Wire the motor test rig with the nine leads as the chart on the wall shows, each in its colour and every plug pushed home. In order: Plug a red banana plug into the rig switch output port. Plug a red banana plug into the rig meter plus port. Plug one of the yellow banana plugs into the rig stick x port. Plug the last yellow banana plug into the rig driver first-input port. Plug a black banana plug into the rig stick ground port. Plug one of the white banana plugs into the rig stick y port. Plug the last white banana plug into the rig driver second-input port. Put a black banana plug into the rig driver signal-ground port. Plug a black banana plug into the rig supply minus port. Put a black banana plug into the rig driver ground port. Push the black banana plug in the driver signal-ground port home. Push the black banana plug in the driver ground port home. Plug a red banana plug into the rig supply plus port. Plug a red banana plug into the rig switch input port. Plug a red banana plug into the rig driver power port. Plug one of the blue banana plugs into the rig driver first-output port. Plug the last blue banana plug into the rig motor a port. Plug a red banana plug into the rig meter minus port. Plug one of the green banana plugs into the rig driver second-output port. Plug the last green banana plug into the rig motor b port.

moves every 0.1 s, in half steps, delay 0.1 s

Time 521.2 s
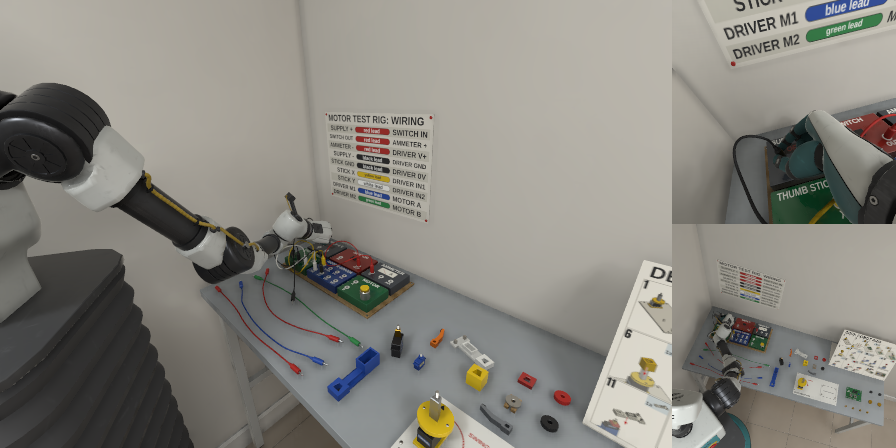C524 R474626509482569570597501525000t516537624i517559626m507545562r490542556l478542551e436577394

R499508496
R498508497
R499504498
R499504498
R499502498
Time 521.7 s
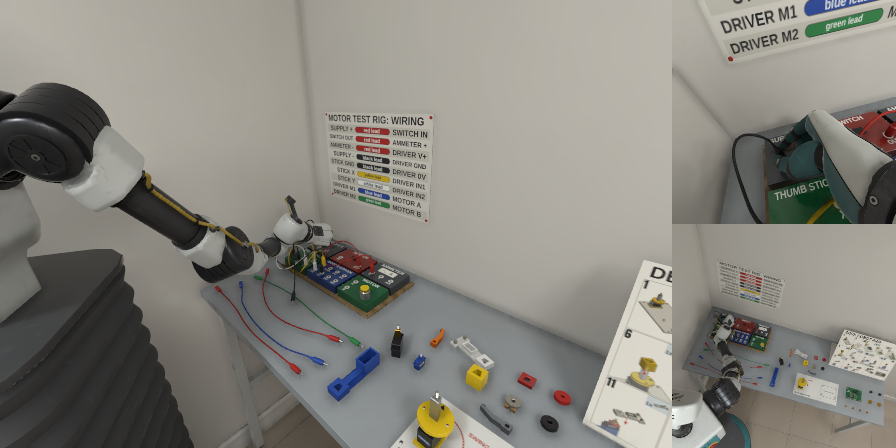C524 R475628509482570570597500525000t516537624i517559626m507545562r490542556l478542551e435577395

R498504497
hold
hold
hold
hold
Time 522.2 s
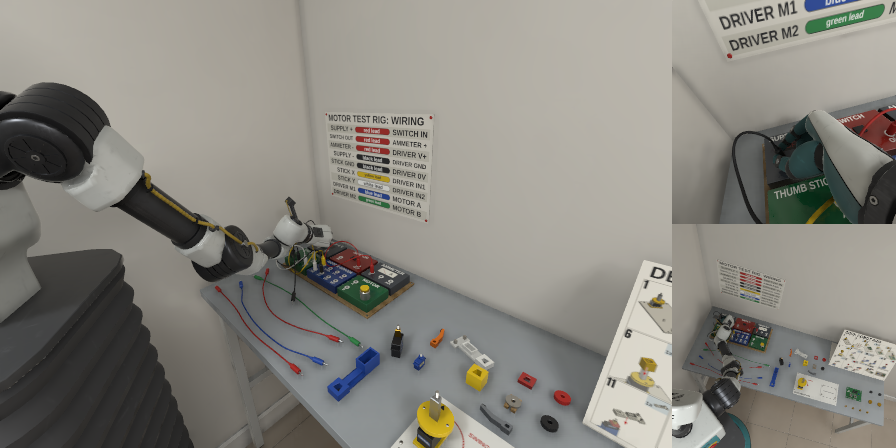C524 R475629509482569570597500525000t517537624i517559626m507545562r490542556l478542551e435577395

hold
hold
hold
hold
hold
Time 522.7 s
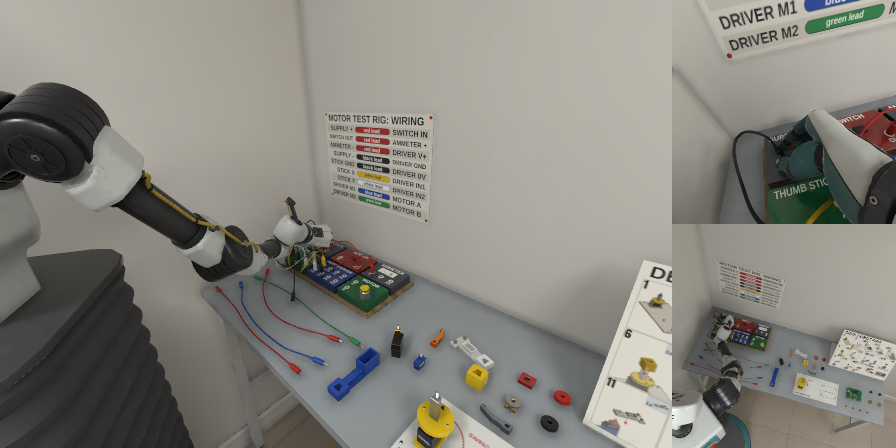C524 R475629509482569570597500525000t517537624i517559626m507545562r490542556l478542551e435577395

hold
hold
hold
hold
R499496496
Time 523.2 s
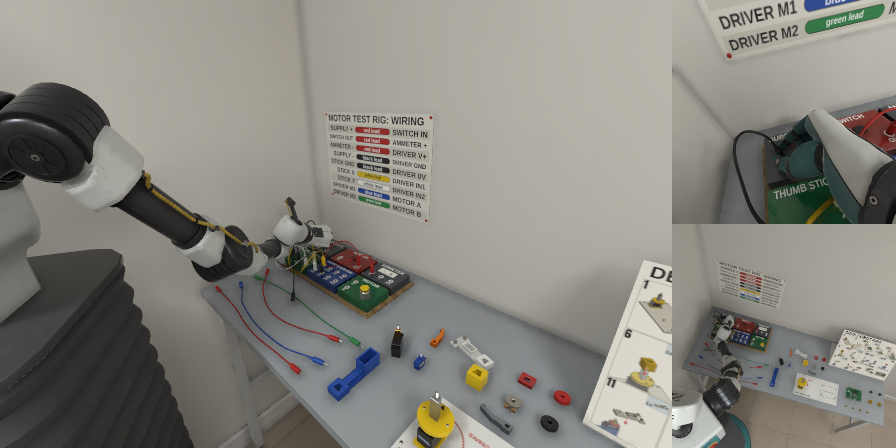C524 R475629509482570570597500525000t517537624i517559626m507545562r490542556l478542551e435577395

R500496493
R501496492
R500496493
R500496493
R500498493
